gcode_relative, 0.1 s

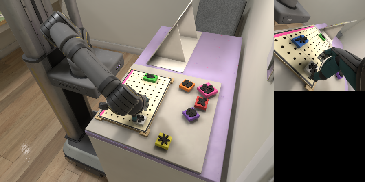R 442 -196 63, 1 0 -100, -1 100 0, 52, tips 13 7 105, 18 72 105, 3 72 106. Camera 645 -577 608, -34 62 -70, 91 41 -7

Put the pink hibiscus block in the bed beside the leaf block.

G91 G1 X16.0 Y18.8 Z2.3 A0.2 B0.3 C-3.3 S67.2
